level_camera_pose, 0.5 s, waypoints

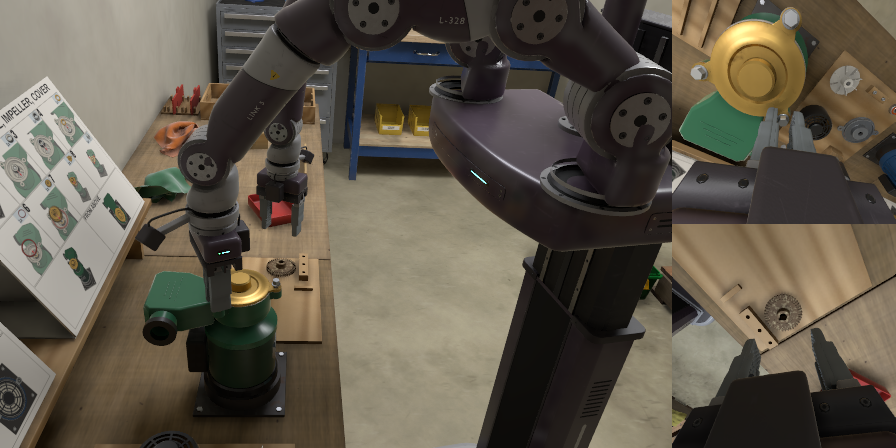R -79 619 1043, 0 100 0, -94 0 35, 60. L -140 516 655, 1 100 0, 44 0 -90, 16. Base. Camera 732, 3 50 86, 100 -6 0
R480655511500600500406500535060 L465629414501600500544500410016 B500500500

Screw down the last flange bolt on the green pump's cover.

L466624414501600501594500467016
